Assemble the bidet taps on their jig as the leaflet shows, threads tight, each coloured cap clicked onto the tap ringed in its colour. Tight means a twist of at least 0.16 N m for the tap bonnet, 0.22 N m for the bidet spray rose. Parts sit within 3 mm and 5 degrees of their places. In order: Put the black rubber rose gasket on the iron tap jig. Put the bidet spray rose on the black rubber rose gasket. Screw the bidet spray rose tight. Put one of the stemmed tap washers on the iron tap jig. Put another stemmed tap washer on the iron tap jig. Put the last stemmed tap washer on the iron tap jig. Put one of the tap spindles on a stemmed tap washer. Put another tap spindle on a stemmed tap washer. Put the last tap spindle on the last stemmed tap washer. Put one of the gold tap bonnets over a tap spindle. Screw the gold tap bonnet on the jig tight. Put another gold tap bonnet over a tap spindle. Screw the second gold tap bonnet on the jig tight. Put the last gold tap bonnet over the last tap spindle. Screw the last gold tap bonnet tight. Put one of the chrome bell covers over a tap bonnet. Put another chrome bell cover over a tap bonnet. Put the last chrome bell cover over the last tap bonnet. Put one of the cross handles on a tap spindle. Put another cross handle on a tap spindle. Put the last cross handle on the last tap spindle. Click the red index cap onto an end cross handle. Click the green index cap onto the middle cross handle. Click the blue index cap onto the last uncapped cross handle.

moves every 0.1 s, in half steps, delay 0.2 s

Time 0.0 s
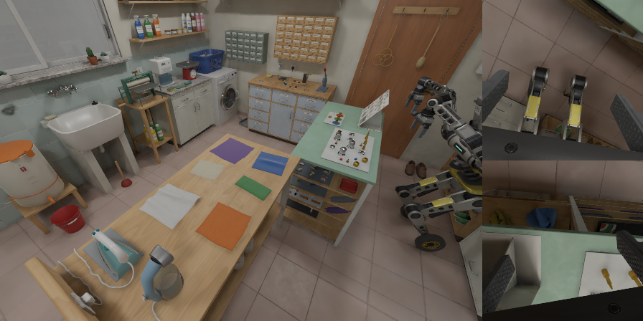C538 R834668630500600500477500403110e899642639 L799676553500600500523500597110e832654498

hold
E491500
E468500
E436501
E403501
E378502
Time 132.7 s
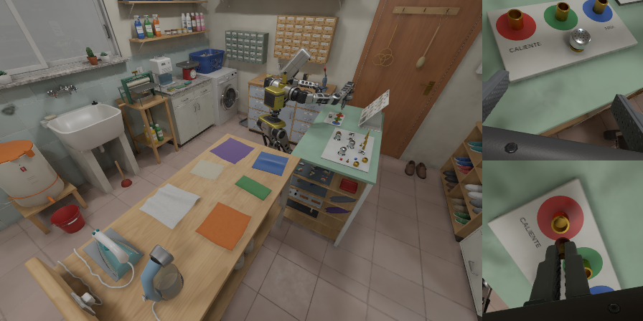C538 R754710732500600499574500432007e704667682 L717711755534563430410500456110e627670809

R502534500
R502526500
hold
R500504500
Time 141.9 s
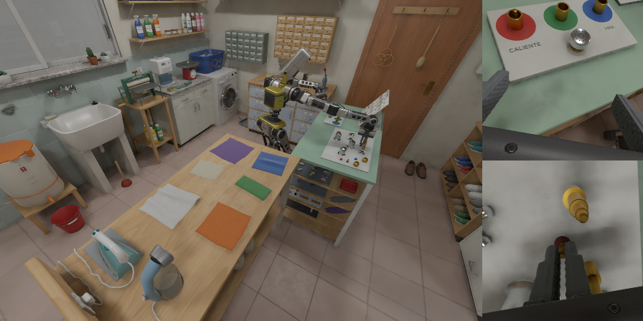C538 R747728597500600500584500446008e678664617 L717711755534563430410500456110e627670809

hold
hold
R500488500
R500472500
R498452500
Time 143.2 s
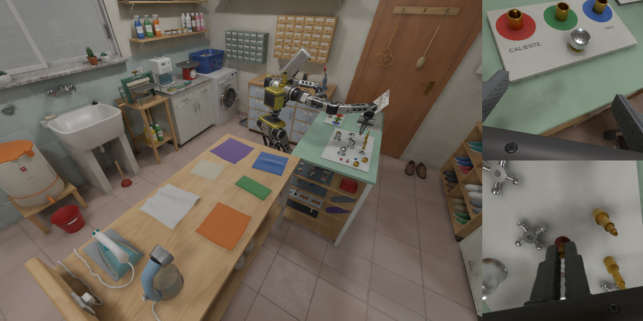C538 R746711617500600499579499439007e674659614 L717711755534563430410500456110e628670809

R495500596502510500500
R495500596500510502500
R497500596500510502500
R499498597502510500500
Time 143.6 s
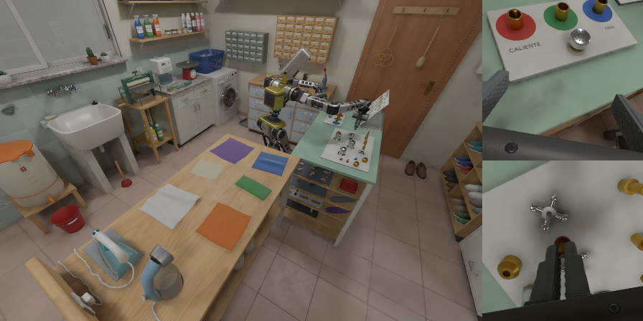C538 R745710636501600499575499434007e675660615 L717711755534563430410500456110e628670809

R498496597502510500500
R497496596500512500500e533512533 Le500500502
R497498596500512500500
R499496595500510500500
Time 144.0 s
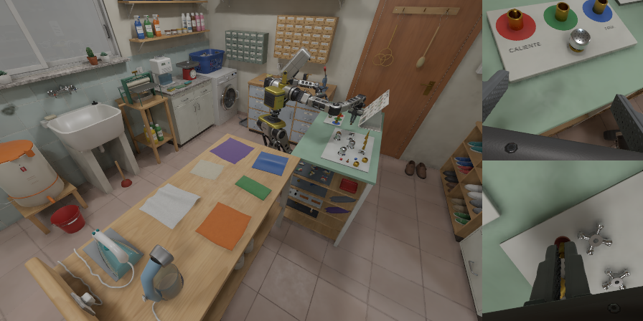C538 R744710660500600499568500427007e683664622 L717711755534563430410500456110e628670809

R497496594500510500500
R496496592502510500500
R496496592502510500500
R497500594500510500500
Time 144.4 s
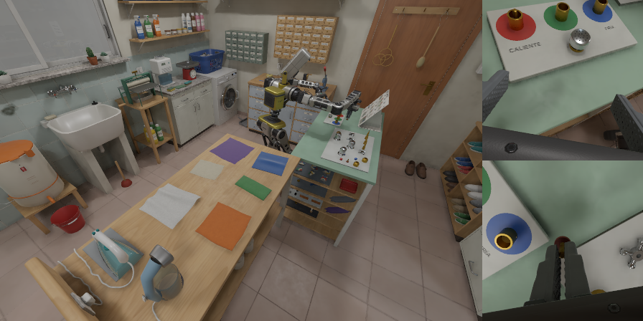C538 R744709680501600500562500422007e691667632 L717711755534563430410500456110e627670809

R498502593500510500500
R498504589500510500500
R496506583500510500500
R497514569500508500500
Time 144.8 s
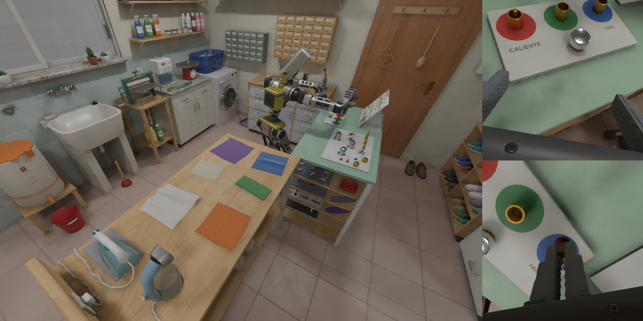C538 R743709698500600500557500418007e697669642 L717711755534563430410500456110e628670809

R498522550502506500500
R500532527
R500538510
R501536504500500500500
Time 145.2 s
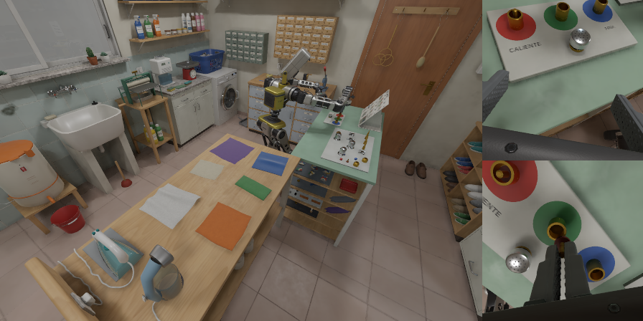C538 R743714712500600500552500415007e701672654 L717711755534563430410500456110e628670809

R500526502
R500514500
hold
hold
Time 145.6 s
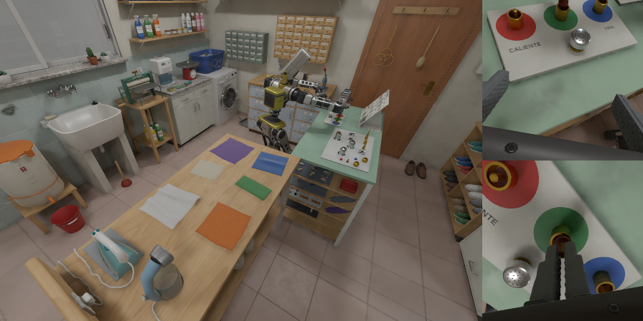C538 R743720712500600500552500415007e701674654 L717711755534563430410500456110e627670809

hold
R499500502
R497502505
hold
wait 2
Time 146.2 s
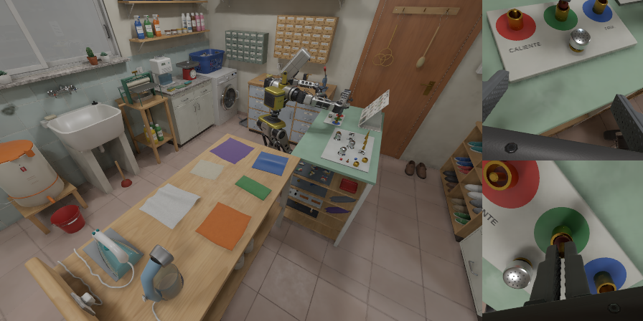C538 R743720713500600500552500415007e701674654 L717711755534563430410500456110e627670809

R500502500
R498504500
R498508500
R500512500
R500514502
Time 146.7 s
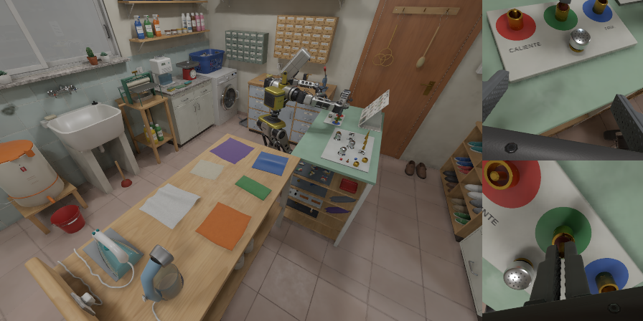C538 R742721713500600500552500415007e701674654 L717711755534563430410500456110e627670809

R500512502
R500512502
R499514502
hold
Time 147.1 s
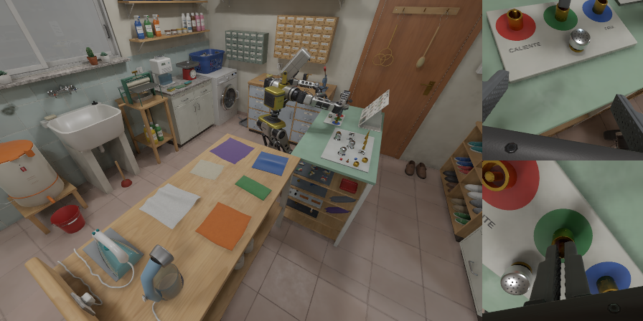C538 R742724713500600500552500415007e701675654 L717711755534563430410500456110e628670809

hold
hold
R500500502500500500509
hold
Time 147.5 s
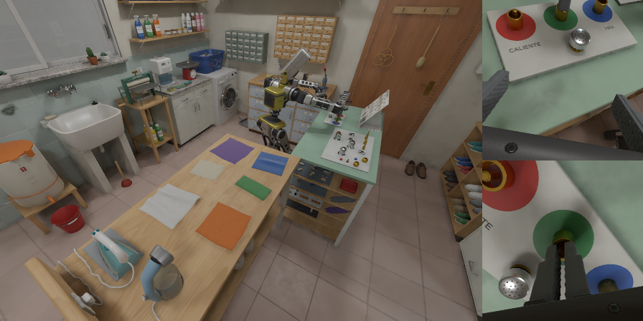C538 R742725713500600500552499415007e701676654 L717711755534563430410500456110e628670809

hold
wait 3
R500488500
R500474498
R500452498
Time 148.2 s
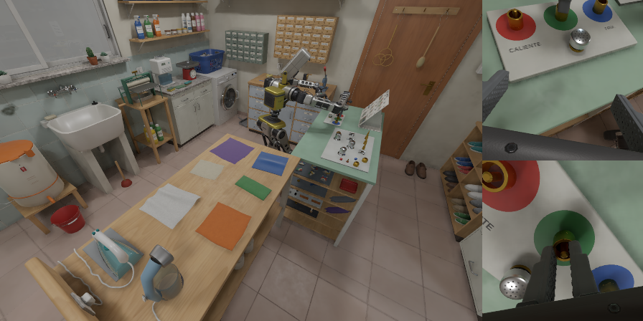C538 R742724713500600500552499415016e701675655 L717711755534563430410500456110e627670809

R497436497
R493430479500506500500
R489438455500512498500
R483462432500518498500
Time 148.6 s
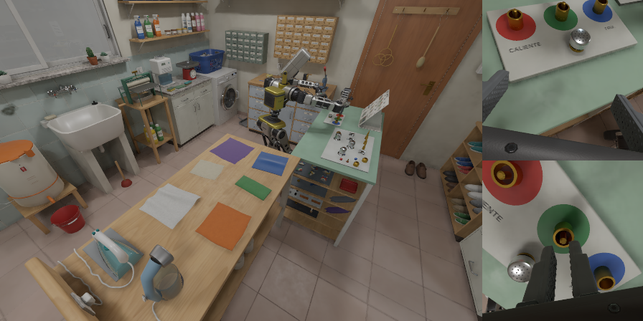C538 R742713713501600500552500414016e701671653 L717711755534563430410500456110e627670809

R478486419500524498504
R476500411500526498500
R476502411499526496500
R476504411498526499500
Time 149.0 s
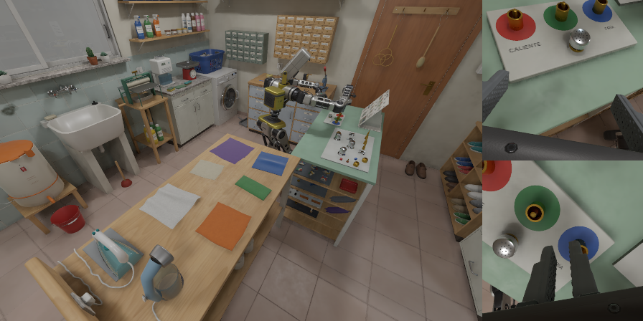C538 R738706697503600499538499407020e695668638 L717711755534563430410500456110e628670809

R476504411498526499500
R476502411500526498500
R478498411499526496500
R476498411499526496500
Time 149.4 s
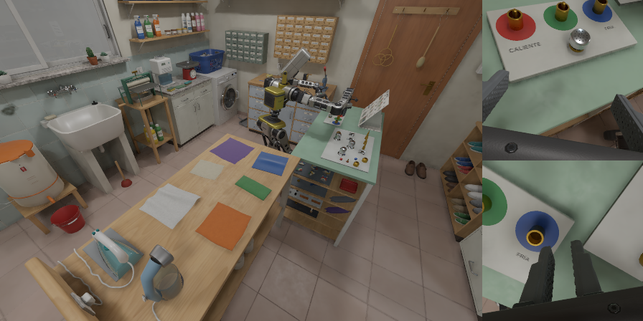C538 R733707680504600498521497402020e687666626 L717711755534563430410500456110e627670809

R473498410500526498500
R473500408500526498500
R473502410497526497504
R473500410497526497500e430474468
